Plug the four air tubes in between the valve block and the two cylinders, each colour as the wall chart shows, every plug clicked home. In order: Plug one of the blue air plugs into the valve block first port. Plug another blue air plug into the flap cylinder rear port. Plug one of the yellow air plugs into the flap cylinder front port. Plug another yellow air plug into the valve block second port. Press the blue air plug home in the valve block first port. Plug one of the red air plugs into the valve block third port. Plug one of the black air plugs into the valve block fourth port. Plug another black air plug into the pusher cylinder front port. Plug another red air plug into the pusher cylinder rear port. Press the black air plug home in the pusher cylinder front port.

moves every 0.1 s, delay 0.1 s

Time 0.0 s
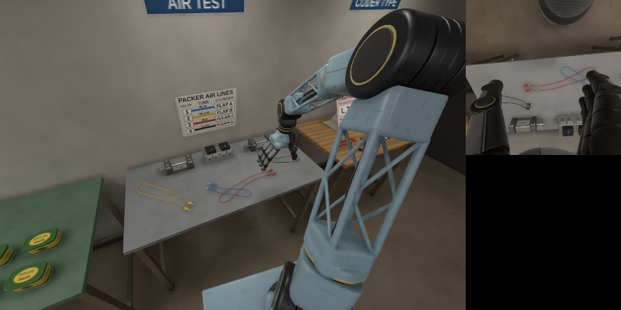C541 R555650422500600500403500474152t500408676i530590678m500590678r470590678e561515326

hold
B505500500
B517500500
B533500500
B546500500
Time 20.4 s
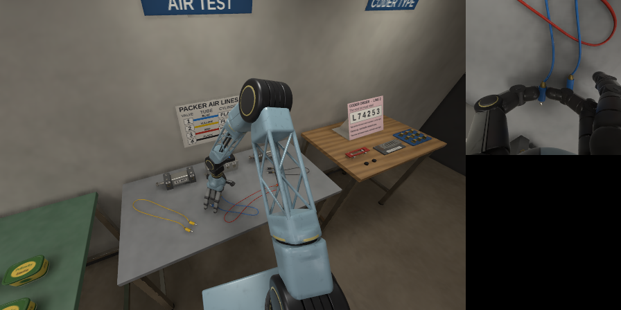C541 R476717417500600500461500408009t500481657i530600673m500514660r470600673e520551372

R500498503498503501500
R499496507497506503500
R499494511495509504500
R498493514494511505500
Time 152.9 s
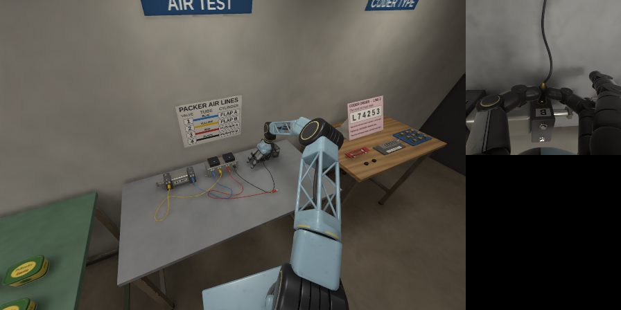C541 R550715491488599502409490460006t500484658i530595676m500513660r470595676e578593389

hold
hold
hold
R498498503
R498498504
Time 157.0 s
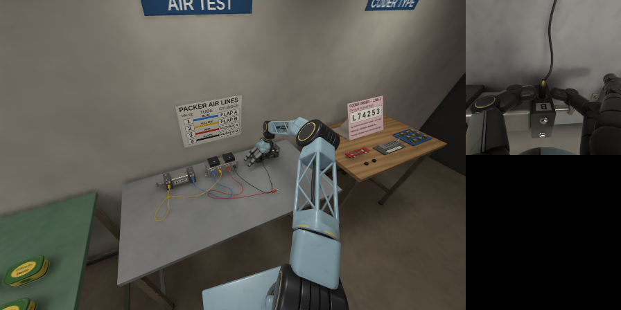C541 R549715494488599502409490460023t500476658i530617663m500522660r470616664e576595390

R501498499i500505495r500507495e504501499
R503490495
R507481488500501500500i500502498
R510473475501505500500
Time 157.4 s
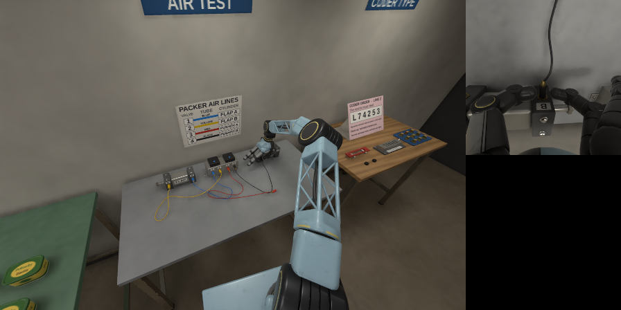C541 R550712493488599502409490460023t500476658i530623657m500522660r470624657e578594389

R513473463501509499500
R512480461501513499500
R509489466501517499500
R506495471500519500500
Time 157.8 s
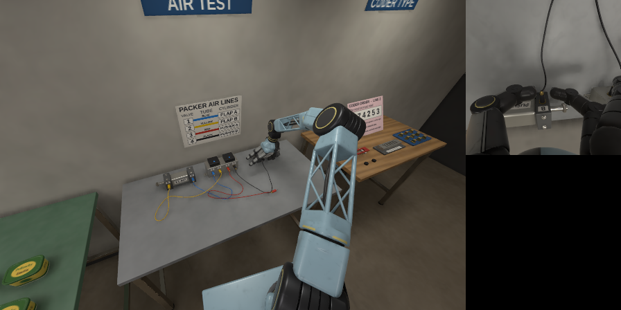C540 R554703479490599506404492474023t500476658i530625656m500522660r470624657e583575380

R505495473499519500500
R504495475499519499500
R502497477500519499500
R501498477500519499500
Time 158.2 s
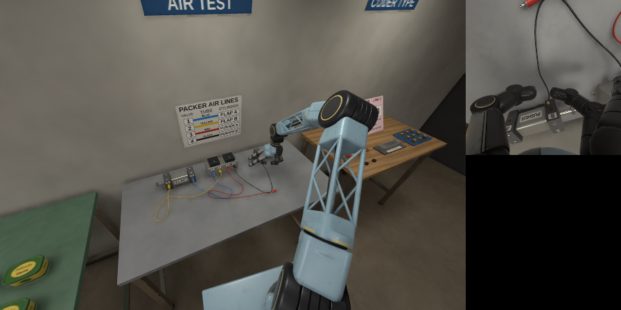C541 R557701468494599509400493503023t500476658i530625656m500522660r470624657e581562373

R502498477500519499500
R502498477500519499500
R501499477500519499500
R502500476500519499500
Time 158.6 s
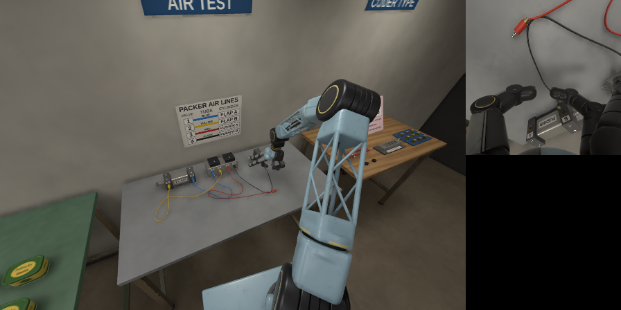C541 R558701458498599511405494531023t500476658i530625656m500522660r470624657e575552369

R502502474499519499500
R503505473499519499500
R503508474499519499500
R502512474499520499500
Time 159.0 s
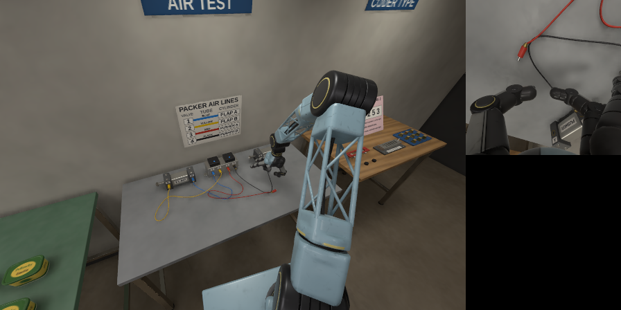C541 R559702447502599511418495557023t500476658i530625656m500522660r470624657e567545365

R503514474499520499500
R504517475499519499500
R504519478500518499500
R503521483500516499500
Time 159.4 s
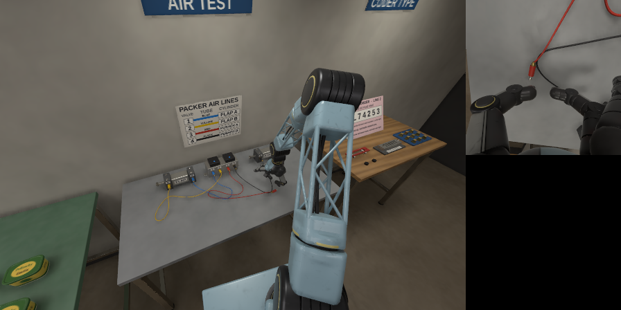C541 R560709436506599509438496578023t500476658i530625656m500522660r470624657e559543366

R502522487499513499500
R502522492499509499500
R501520495499505499500
R500512498500502500500
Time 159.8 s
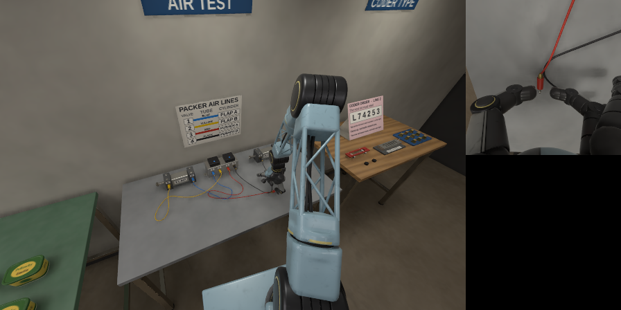C541 R562718431508599507453497588023t500476658i530625656m500522660r470624657e553547370

R500503499500501500500
hold
hold
R499503500500499500500
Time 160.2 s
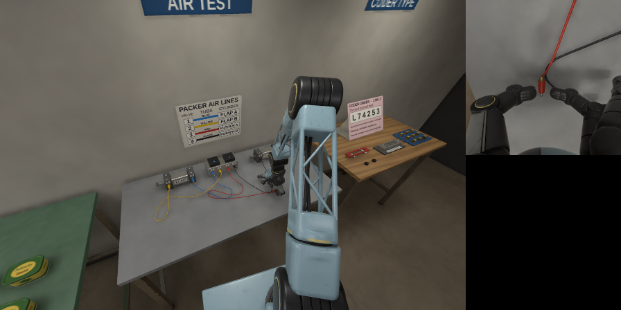C541 R562720431508599507454498589023t500476658i530625656m500522660r470624657e552549372

R500505499
R501507497500499500500
R502507495
R504505492
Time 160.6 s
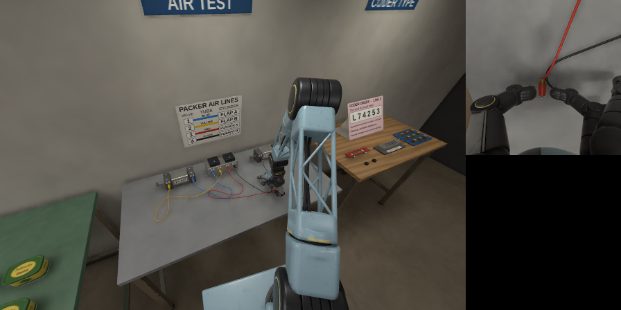C541 R562722430508599507453498588023t500476658i530625656m500522660r470624657e553550372

R505502491
R505500491
R505499492
R505499492
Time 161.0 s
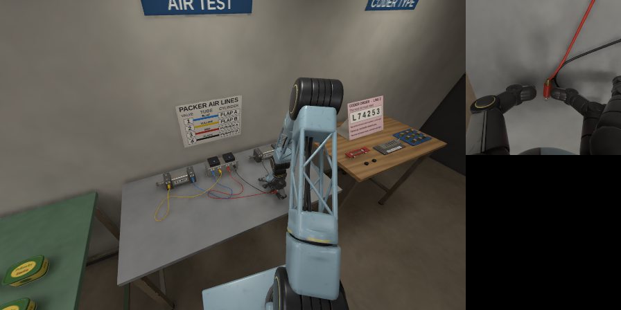C541 R564723426508599507453498588023t500476658i530625656m500522660r470624657e553550372

R504500492
R503500493
R502500495
R502500498
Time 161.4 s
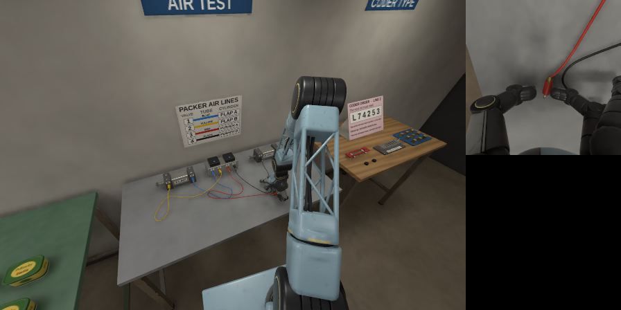C541 R565723423508599507453498588023t500476658i530625656m500522660r470624657e554549371

hold
hold
hold
R496500500500502499500
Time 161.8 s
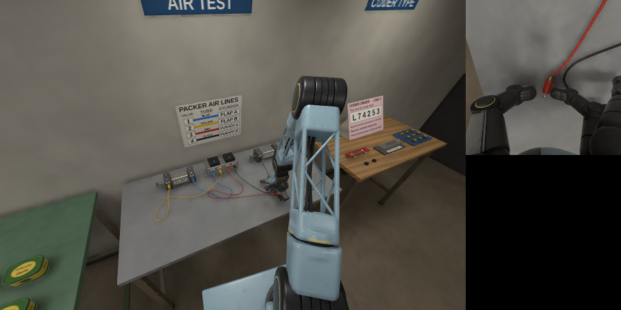C541 R566723423508599507453498588023t500476658i530625656m500522660r470624657e555549371

R493500501501506499500
R490501503501510499500
R492502503501513499500
R494503502500511499500
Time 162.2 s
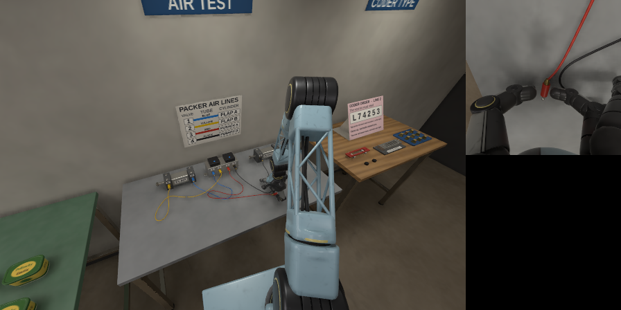C541 R563723424510599507463497593023t500476658i530625656m500522660r470624657e550549372

R497504501500507499500
R499504500500503499500
R500504500
hold
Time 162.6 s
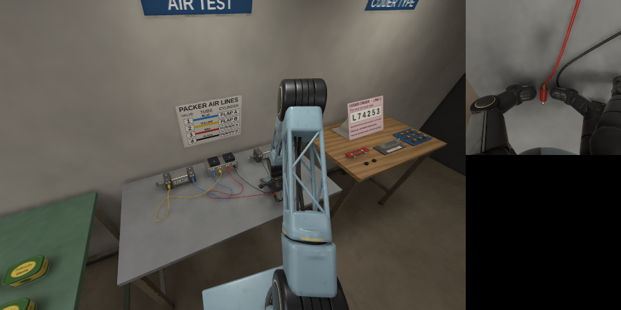C541 R562725424512599506471498596023t500476658i530625656m500522660r470624657e544550374

hold
hold
Rt500503501m500496500
Rt500505501m500495500
Rt500505500m500495500
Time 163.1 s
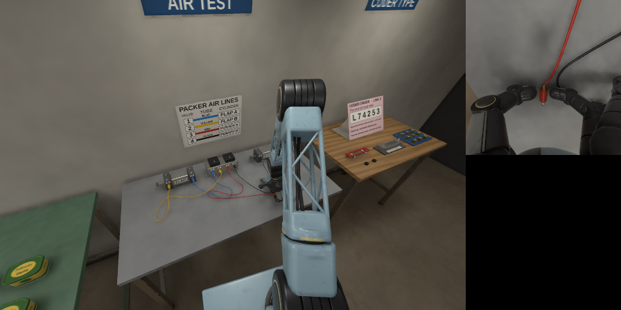C541 R562725424512599506471498596020t500477658i530625656m500520660r470624657e544551374

Rt500504500m500495500
Rt500503500m500495500
Rt500503500m500498500
Rt500500499i500499501m500498498
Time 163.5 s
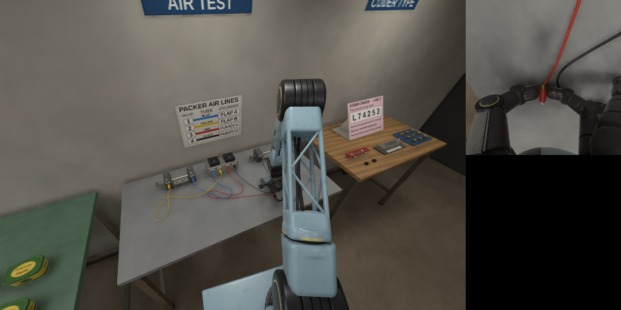C541 R562725424512599506471498596011t500481658i530625656m500515661r470624657e544551374

Rt500500498i500496504m500496497r500496503
Ri500493505r500494505
Rt500502499i500492506m500495499r500493506
Ri500492506m500496499r500492506
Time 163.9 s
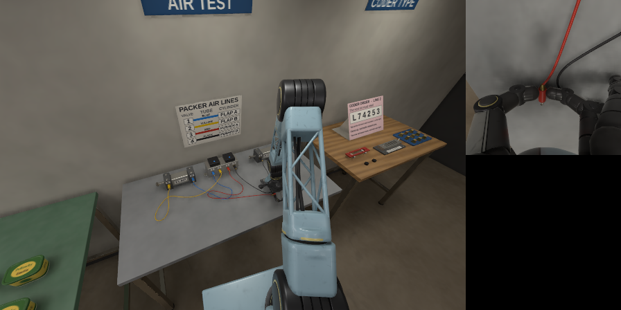C541 R562725424512599506471498596011t500481657i530620661m500514660r470620661e544551374

R500499500r500493505
R500497500t500503499i500494505m500496498
R500494499i500493505r500494504
R500492499i500492505r500494504
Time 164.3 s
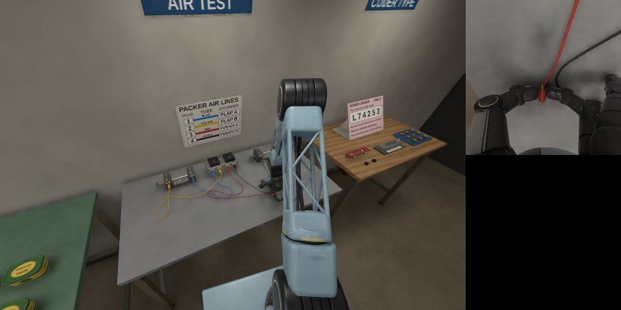C541 R562724424512599506471497596010t500481658i530615665m500514660r470613667e544550374

R500493500i500492505r500495503
hold
Rr500497501
hold
hold
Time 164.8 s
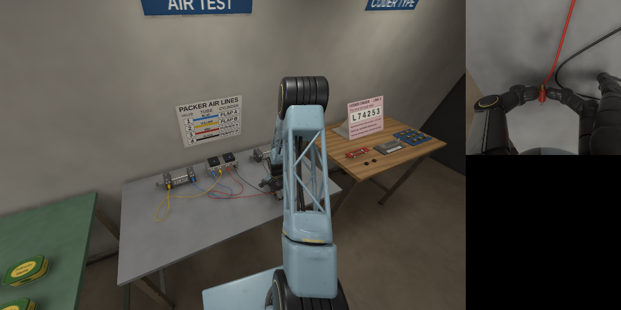C541 R562722424512599506471498596010t500481658i530606671m500514660r470605671e544549372

R500497500t500506497i500501499m500490495r500502499
R500494500t500511494i500501500m500483490r500501500
R500493500t500514492i500497502m500478486r500497502
R500494500t500514492i500493504m500478486r500493504
R500495500i500493504m500478486r500492504
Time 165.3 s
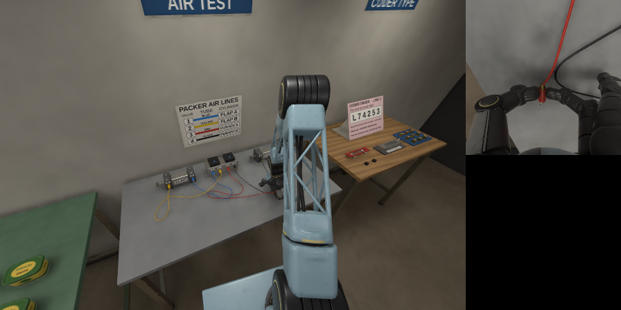C541 R562720424512599506471498596007t500482657i530606671m500513660r470605671e544547371

R500496500i500494503r500493503
R500497500i500495502r500495502
hold
hold
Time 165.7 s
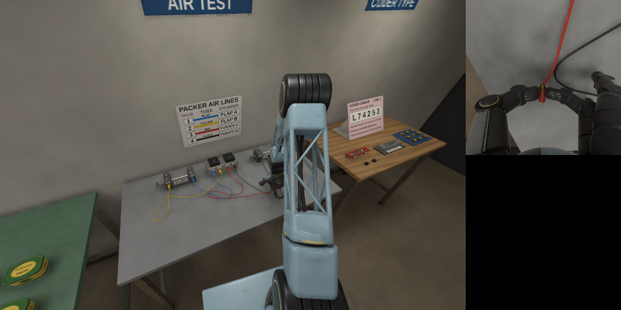C541 R562719424512599506471498596007t500483657i530597675m500512660r470596675e544546370

Ri500499501r500499501
Ri500508497r500507497
Ri500514492r500514492
Ri500514492r500514492
Ri500513491r500513492
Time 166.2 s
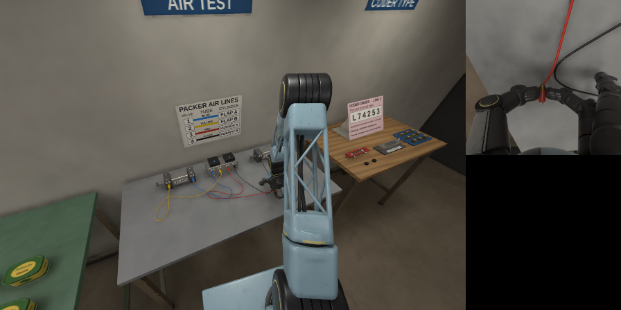C541 R562719424512599506471498596007t500483657i530606671m500512660r470605671e544546370

Ri500513491r500513491
Ri500513490r500512491
Ri500510491r500510492
Rr500507494
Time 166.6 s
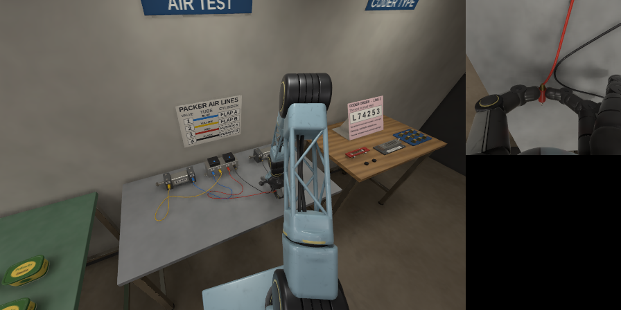C541 R562719424512599506471498596007t500483657i530622659m500512660r470620660e544546370

hold
hold
R505493502501497500500
R511485505501493501500
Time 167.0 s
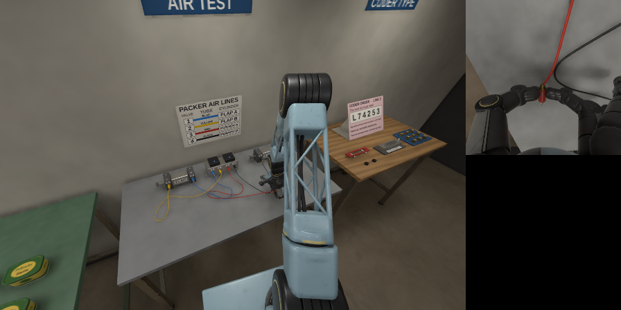C541 R562719424512599506471498596007t500483657i530626655m500512660r470625656e544546370

R517477508502490502500
R521474511502487502500
R521478513502484502500
R520484514503483503500
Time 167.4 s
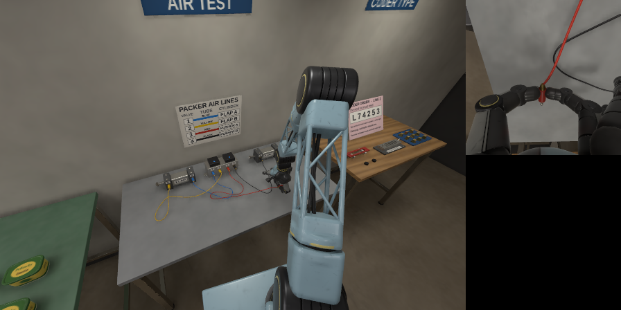C541 R569709428509599510455495589007t500483657i530626655m500512660r470626656e554541364

R520488515503483503500
R520490516503483504500
R518491516503482504500
R518492516503482504500
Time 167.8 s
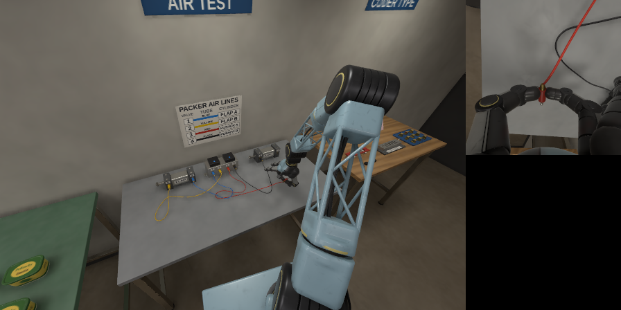C541 R577704435501599516434489574007t500483657i530626655m500512660r470626656e572540359

R517493517503482504500
R516495516503482504500
R515497516503482504500e548520488
R514497517503482504500
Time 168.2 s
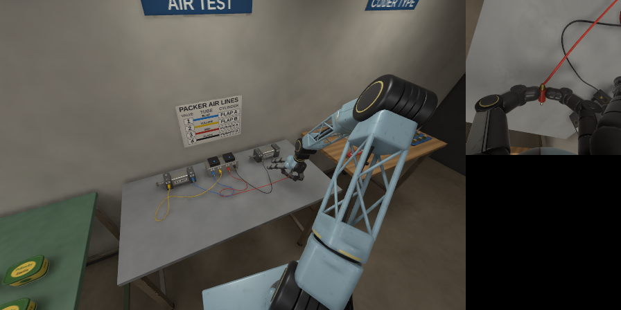C541 R584701442492598518417483553007t500483657i530626655m500512660r470626656e591545354

R514498517503482504500
R513499517502482504500
R512501516501482504500
R511503516500482505500
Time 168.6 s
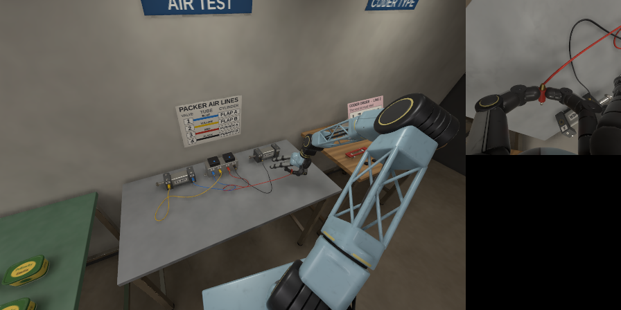C541 R589700449482597517407477528006t500483657i530626655m500512660r470626656e609555351

R510505517500482505500
R510506517500482504500
R510508517500482504500
R508509517500482504500
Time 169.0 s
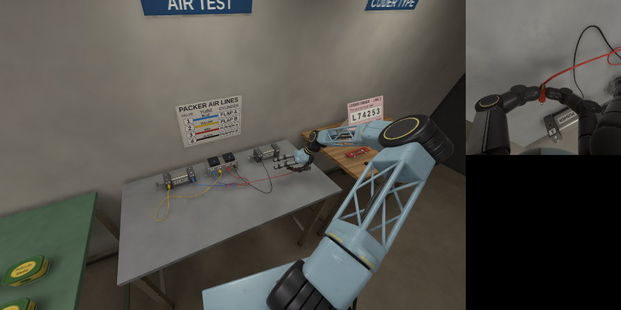C541 R593702456472595511404471502006t500483657i530626655m500512660r470626656e620570352

R508510517500482504500
R507511516500482504500
R506511515500484504500
R505510513500487503500
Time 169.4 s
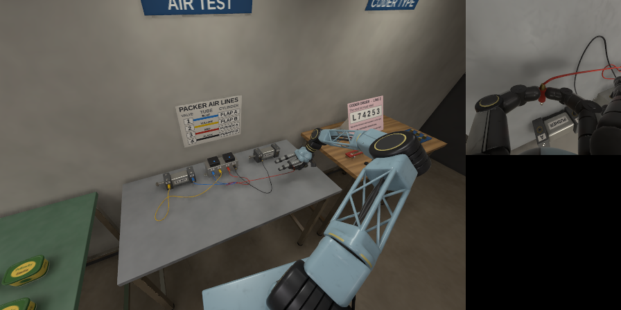C541 R597707463464593502409465477006t500483657i530626655m500512660r470626656e624587358

R503508510500490502500
R502506506500493501500
R501503503
hold
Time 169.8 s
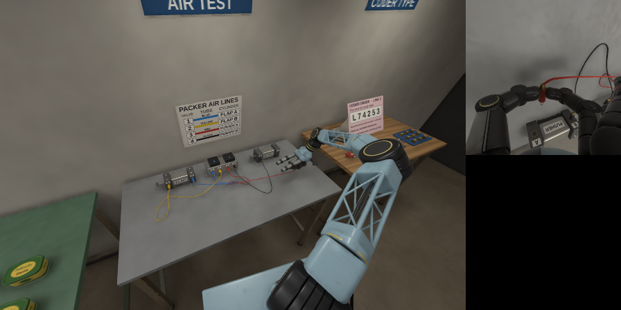C541 R598710466461592496414463465006t500483657i530626655m500512660r470626656e623598363

hold
B501500500
B508500500
B523500500
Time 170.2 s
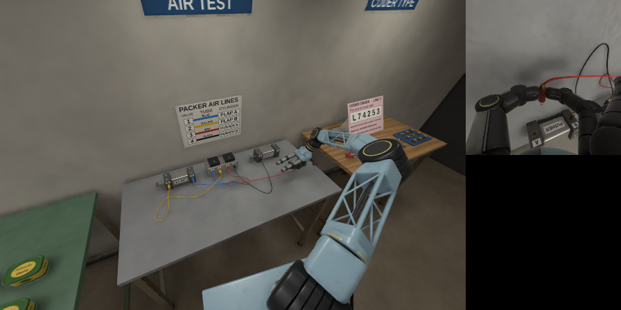C540 R598710467461592496414463465006t500483657i530626655m500512660r470626656e623598364

R499501502500499500500 B538500500
B546500500
B546500500
B539500500
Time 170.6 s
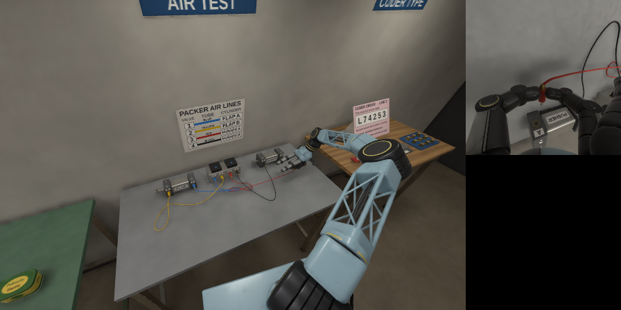C541 R598710466461592496414463464006t500483657i530626655m500512660r470626656e624598361

B524500500
hold
hold
hold
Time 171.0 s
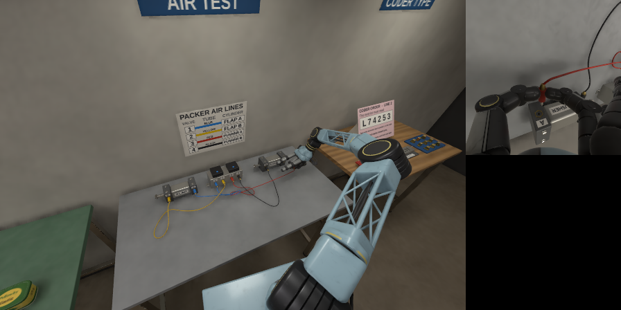C541 R598710467461592496414463464006t500483657i530626655m500512660r470626656e623599364

hold
hold
hold
hold
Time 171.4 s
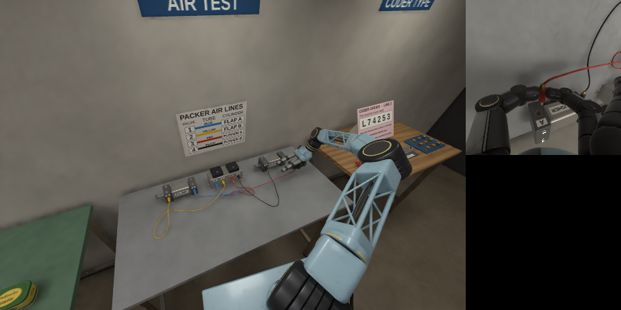C541 R598710467461592496414463464006t500483657i530626655m500512660r470626656e623598364

hold
R498502502
R497505505
R495508508
R494508511
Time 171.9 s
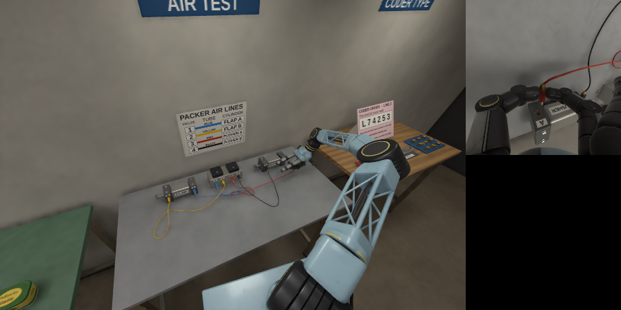C541 R597711468461592496414463464006t500483657i530626655m500512660r470626656e622600365

R492507512
R493507513
R494505512
R496503511
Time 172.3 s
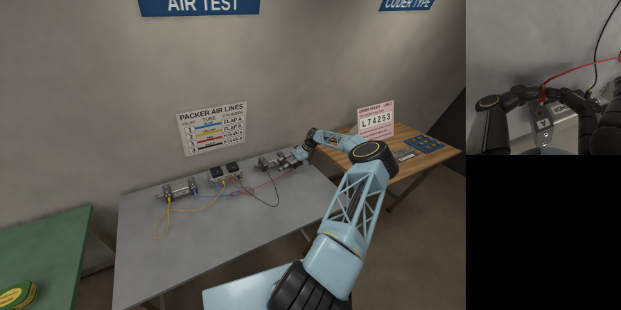C541 R594714472461592496415462464006t500483657i530626655m500512660r470626656e619604369

R497501508
R497501506
hold
hold
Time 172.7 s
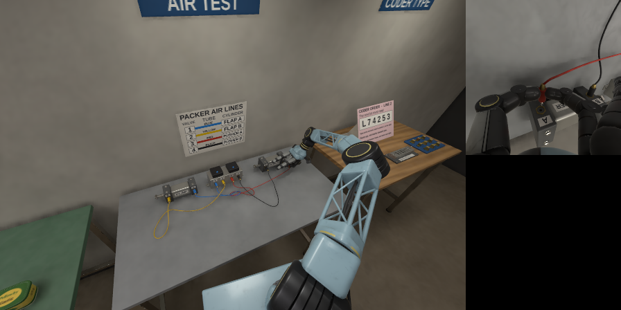C541 R593715476461592496415463464006t500483657i530626655m500512660r470626656e616607372

hold
R499499502
R498499505
R498499506
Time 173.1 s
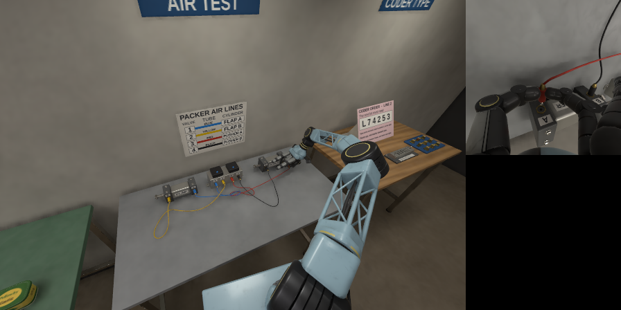C541 R593715477461592496414463464006t500483657i530626655m500512660r470626656e615607373

R498499505
R498500504
R498500504
R499500504
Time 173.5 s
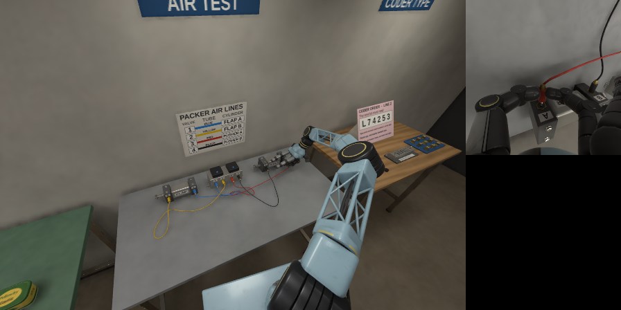C541 R592715479461592496414463464006t500483657i530626655m500512660r470626656e614609374

R499500503
R498500503
R498500503
R499500503
